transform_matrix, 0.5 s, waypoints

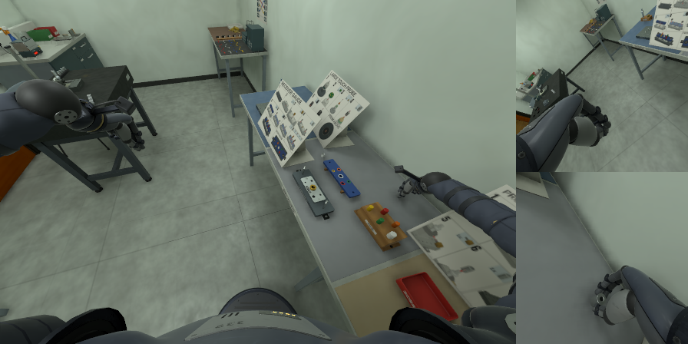R 547 -640 31, 0 0 -100, 73 -68 0, 14, tips 15 33 125, 24 61 125, 6 62 126, -10 40 61, -21 39 55. L 518 360 331, 0 0 -100, -99 -17 0, 0, tips 15 -45 123, 24 -50 125, 6 -51 125, -10 -43 56, -22 -42 51. Base. Head 0 50. Camera 128 0 677, 64 0 -77, 0 -100 0
right matrix: 0.681 0.732 0.001 0.547 0.732 -0.681 -0.002 -0.640 -0.001 0.002 -1.000 0.031; gripper: 0.014; thumb: 0.015 0.033 0.125; index: 0.024 0.061 0.125; middle: 0.006 0.062 0.126; ring: -0.010 0.040 0.061; little: -0.021 0.039 0.055
left matrix: 0.172 -0.985 0.004 0.518 -0.985 -0.172 -0.005 0.360 0.006 -0.003 -1.000 0.331; gripper: 0.000; thumb: 0.015 -0.045 0.123; index: 0.024 -0.050 0.125; middle: 0.006 -0.051 0.125; ring: -0.010 -0.043 0.056; little: -0.022 -0.042 0.051
base: 0.000 0.000 0.000
head: -0.001 0.871

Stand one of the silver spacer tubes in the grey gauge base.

right matrix: 0.670 0.742 0.005 0.554 0.742 -0.670 -0.004 -0.611 0.000 0.007 -1.000 0.133; gripper: 0.001; thumb: 0.017 0.051 0.119; index: 0.022 0.053 0.122; middle: 0.006 0.053 0.122; ring: -0.010 0.041 0.057; little: -0.021 0.040 0.052
left matrix: 0.176 -0.984 0.005 0.518 -0.984 -0.176 -0.002 0.360 0.003 -0.004 -1.000 0.331; thumb: 0.017 -0.059 0.117; index: 0.021 -0.042 0.122; middle: 0.005 -0.044 0.121; little: -0.021 -0.042 0.051
